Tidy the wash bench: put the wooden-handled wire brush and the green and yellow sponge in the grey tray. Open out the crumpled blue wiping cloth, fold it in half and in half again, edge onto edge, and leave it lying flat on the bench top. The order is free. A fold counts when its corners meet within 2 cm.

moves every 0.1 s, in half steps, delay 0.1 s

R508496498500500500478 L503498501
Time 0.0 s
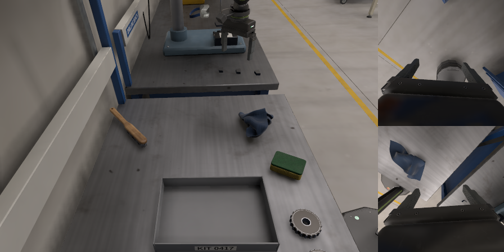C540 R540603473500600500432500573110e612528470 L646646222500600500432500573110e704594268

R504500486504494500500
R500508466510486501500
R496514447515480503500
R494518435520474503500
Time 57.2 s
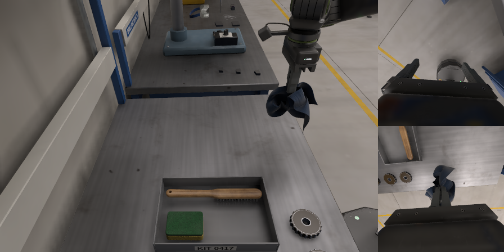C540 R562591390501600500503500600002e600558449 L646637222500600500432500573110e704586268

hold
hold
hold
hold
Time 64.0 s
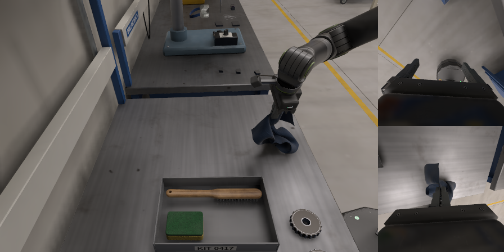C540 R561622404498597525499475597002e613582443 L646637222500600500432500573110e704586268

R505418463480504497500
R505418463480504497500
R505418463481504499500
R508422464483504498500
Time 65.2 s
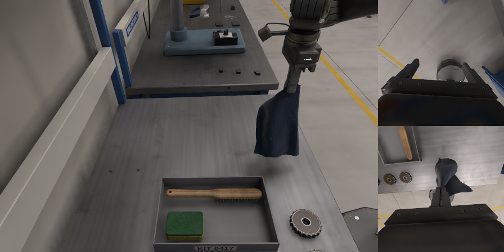C540 R562591390501600500504500600002e600559448 L646637222500600500432500573110e704586268

hold
hold
hold
hold
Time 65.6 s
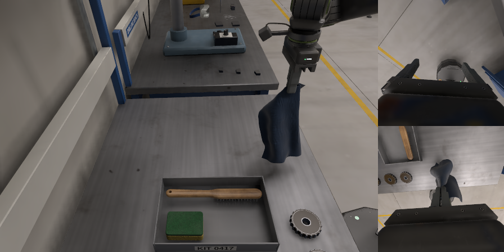C540 R562591390500600500504500600002e600558449 L646637222500600500432500573110e704586268

hold
hold
hold
hold
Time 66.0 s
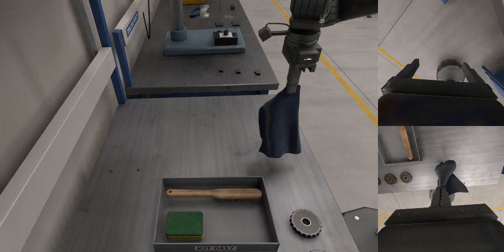C540 R562591390501600500504500600002e600558449 L646637222500600500432500573110e704586268

hold
hold
hold
hold
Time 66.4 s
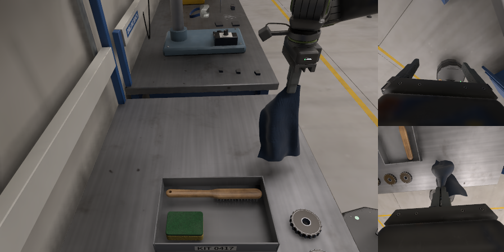C540 R562591390501600500504500600002e600558449 L646637222500600500432500573110e704586268

hold
hold
hold
hold
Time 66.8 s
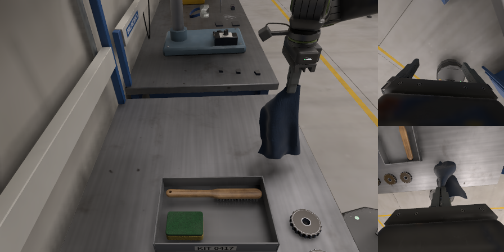C540 R562591390501600500504500600002e600558449 L646637222500600500432500573110e704586268

hold
hold
hold
hold
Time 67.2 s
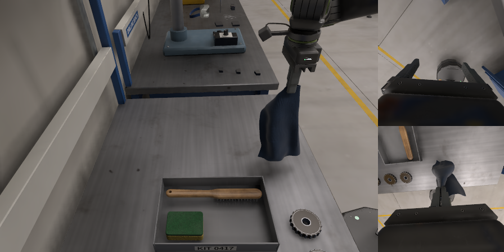C540 R562591390501600500504500600002e600558449 L646637222500600500432500573110e704586268

hold
hold
hold
hold
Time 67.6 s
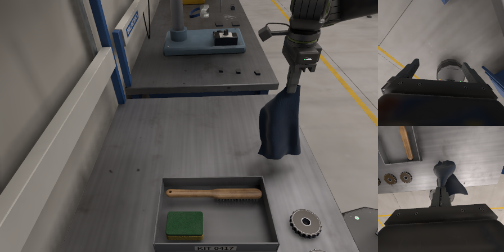C540 R562591390501600500504500600002e600558449 L646637222500600500432500573110e704586268

hold
hold
hold
hold
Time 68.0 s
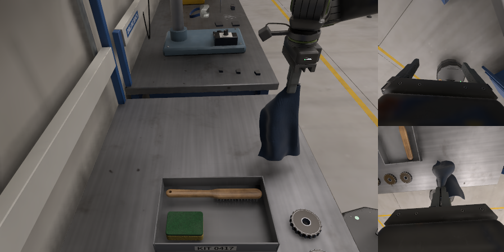C540 R562591390501600500504500600002e600558449 L646637222500600500432500573110e704586268

hold
hold
hold
hold
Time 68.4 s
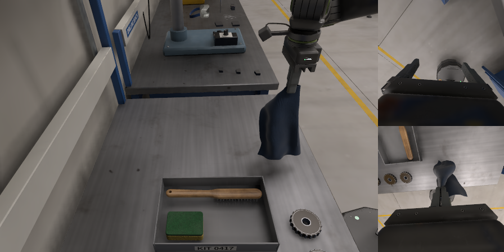C540 R562591390501600500504500600002e600558449 L646637222500600500432500573110e704586268

hold
hold
hold
hold
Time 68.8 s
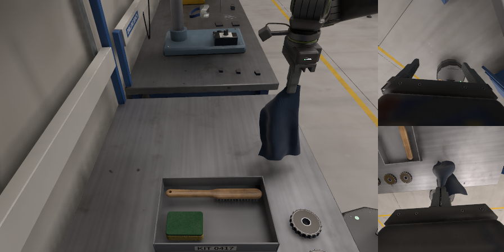C540 R562591390501600500504500600002e600558449 L646637222500600500432500573110e704586268

R495498507500490500500
R483500514501480502500
R475500516501472502500
R469500519503468501500
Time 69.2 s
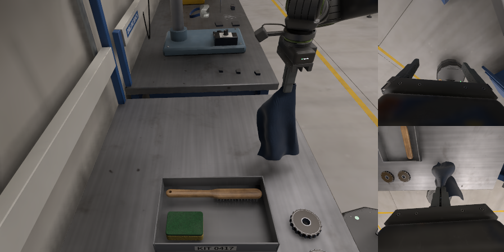C540 R559592392500600500493500600002e600558449 L646637222500600500432500573110e704586268

R469500522504466503500
R469500522502466504500
R469500522501466502500
R470500521503464501500
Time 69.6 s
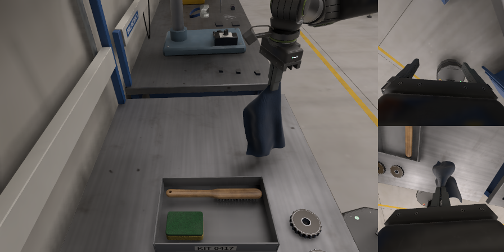C540 R551592396499600502468498595002e599557448 L646637222500600500432500573110e704586268

R470500521503464501500
R470500521504466503500
R471500522502466504500
R474500523502466504500
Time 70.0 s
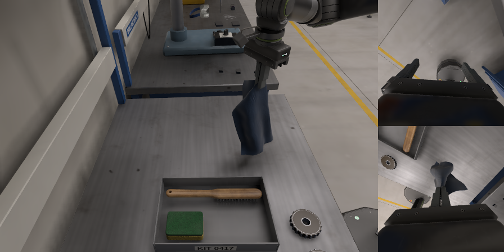C540 R544593401498600503444496583002e598557447 L646637222500600500432500573110e704586268

R474500523505466504500
R474500523504466507500
R476500522505466509500
R477500524506468511500
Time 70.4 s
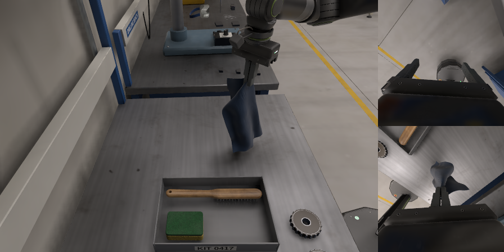C540 R537594406493600505425492565002e598556447 L646637222500600500432500573110e704586268

R479500525504468511500
R479500525503466510500
R479498525505466509500
R479500525506468511500
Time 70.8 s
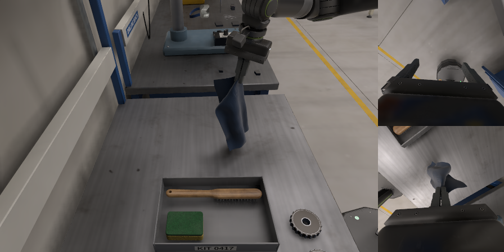C540 R531594411485599505411484543002e599553450 L646637222500600500432500573110e704586268

R479500525504468511500
R479498525504466511500
R481500524505468509500
R483500523505470509500
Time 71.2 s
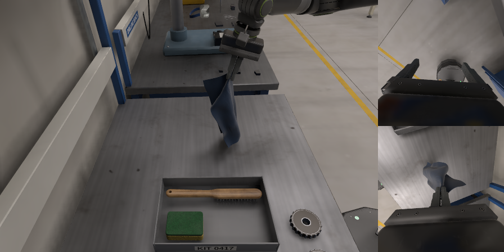C540 R525595416476597503405476519002e601551454 L646637222500600500432500573110e704586268

R487498518502476508500
R493498513501484506500
R498498505502492504500
hold
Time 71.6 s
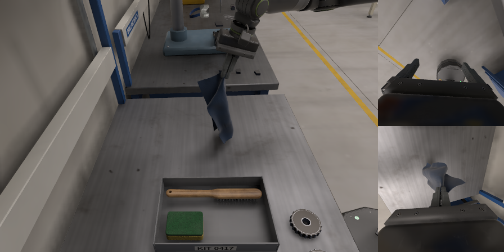C540 R522595420471596501404471504002e602549456 L646637223500600500432500573110e704586268

R504496500
hold
hold
hold
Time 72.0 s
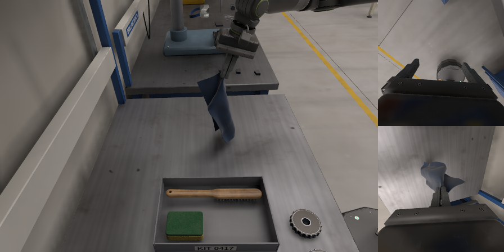C540 R522595420471596501404471503002e602549456 L646637222500600500432500573110e704586268

hold
hold
hold
hold
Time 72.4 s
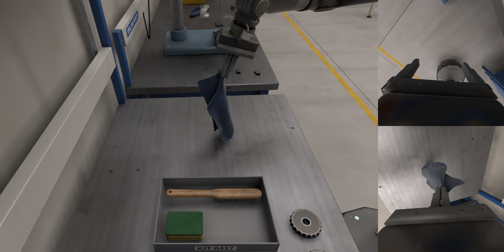C540 R522595420471596501404471503002e602549456 L646637222500600500432500573110e704586268

hold
hold
hold
hold
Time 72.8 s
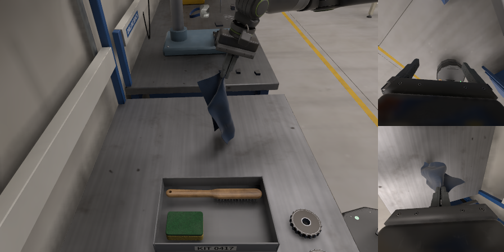C540 R522595420471596501404471503002e602549456 L646637222500600500432500573110e704586268

hold
hold
hold
hold
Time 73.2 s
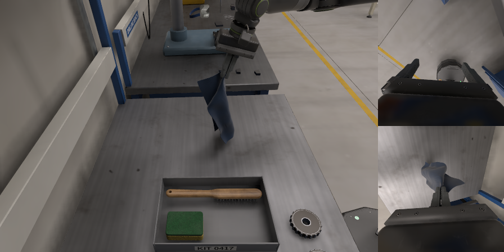C540 R522595420471596501404471503002e602549456 L646637222500600500432500573110e704586268

hold
hold
hold
hold
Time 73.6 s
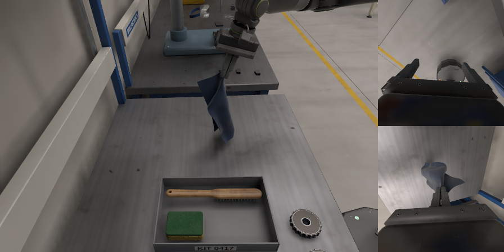C540 R522595420471596501404471503002e602549456 L646637222500600500432500573110e704586268

hold
hold
R528510501500500504500
R555526500500500509500
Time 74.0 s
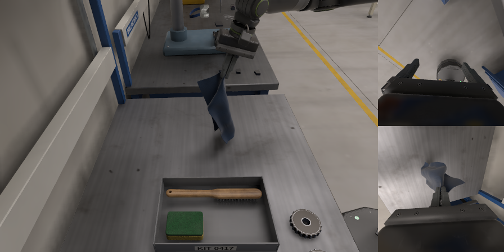C540 R522596420471596501405471503002e602549456 L646637222500600500432500573110e704586268

R574536498500500509500
R583540498499500510500
R586544499498500513500
R585548497494500515500
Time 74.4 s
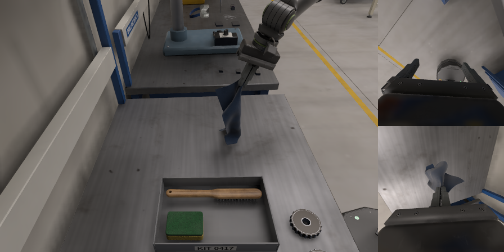C540 R538605420463593501407463504002e610541467 L647637223500600500432500573110e704586268

R582550496490500515500
R580550497488500516500
R579552498486500517500
R579554498487502518500
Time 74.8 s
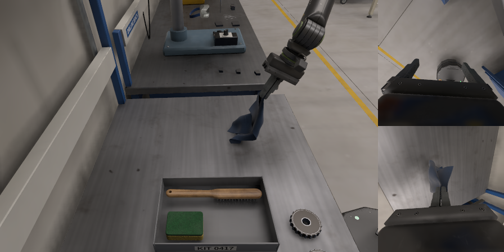C540 R556616419452588494412452507002e619536476 L646637222500600500432500573110e704585268

R575556500487504518500
R572558499485504519500
R570560498488502520500
R569562497493502520500
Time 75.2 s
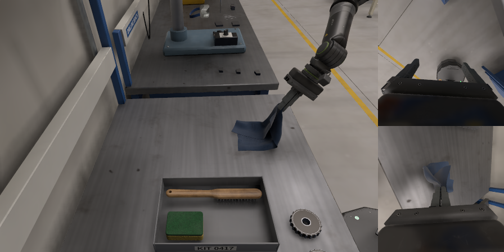C540 R572630419440579487420442515002e638554482 L646637223500600500432500573110e704585268

R569564497505502518500
R569564497519502517500
R567566498525502516500
R565564499525502516500
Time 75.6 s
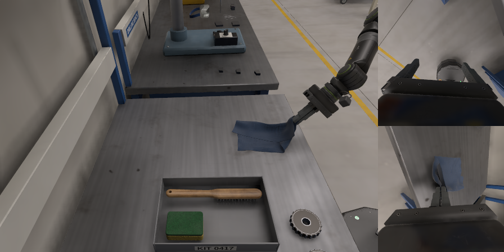C540 R587644418430571493429431511002e669579475 L647637223500600500432500573110e704585268

R554550498519502515500
R538534500514502508500
R521518500507502505500
hold
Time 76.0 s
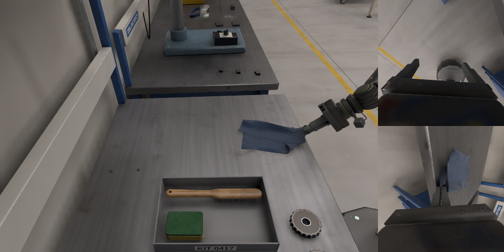C540 R597655418424565503435424502002e691592460 L647637222500600500432500573110e704585268

hold
hold
hold
hold
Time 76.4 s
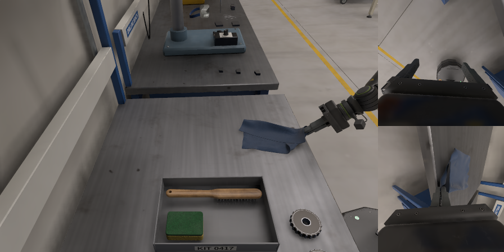C540 R597655418424564503436423502002e692593458 L646637222500600500432500573110e704585268

hold
R501498502
hold
hold
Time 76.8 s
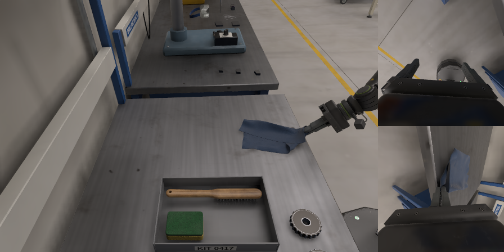C540 R597655418423564503436423502002e692593459 L647637222500600500432500573110e704585268

hold
R487500500
R471502502
R467504502
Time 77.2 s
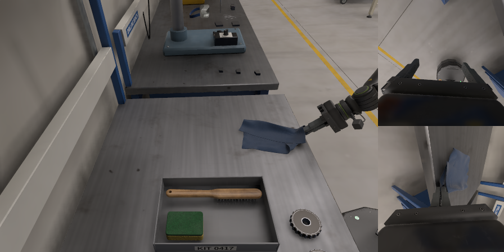C540 R595655418423564503436423503002e691593459 L647637222500600500432500573110e704585268

R469502501500498500518
R484500500
hold
hold
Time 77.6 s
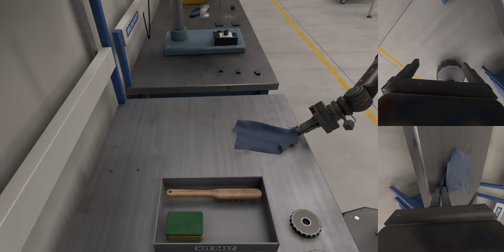C540 R589655418423564503436423502009e684593460 L646637222500600500432500573110e704585268

hold
R513510502
R514508501
R530500500
